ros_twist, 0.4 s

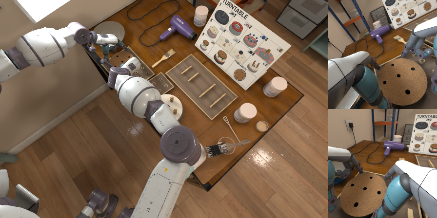R 875 296 791, 16 47 -87, 94 -33 -1, 84, tips 21 -14 152, 22 127 154, 9 54 93. L 913 412 792, -4 -13 -99, -95 32 0, 85, tips 21 14 152, 21 -129 153, 9 -54 93. Base. Camera 481 -184 1695, 29 18 -94, 51 -86 -1

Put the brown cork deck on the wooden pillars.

right_twist: {linear: {x: 0.001, y: 0.001, z: -0.010}, angular: {x: 0.00, y: 0.00, z: 0.00}}
right_gripper: {position: 0.084}
right_thumb: {thumb_x: 0.000, thumb_y: 0.000, thumb_z: 0.000}
right_index: {index_x: 0.000, index_y: 0.000, index_z: 0.000}
right_middle: {middle_x: 0.000, middle_y: 0.000, middle_z: 0.000}
left_twist: {linear: {x: 0.000, y: 0.000, z: -0.010}, angular: {x: 0.00, y: 0.00, z: 0.00}}
left_gripper: {position: 0.085}
left_thumb: {thumb_x: 0.000, thumb_y: 0.000, thumb_z: 0.000}
left_index: {index_x: 0.000, index_y: 0.000, index_z: 0.000}
left_middle: {middle_x: 0.000, middle_y: 0.000, middle_z: 0.000}
cmd_vel: {linear: {x: 0.000, y: 0.000}, angular: {z: 0.000}}
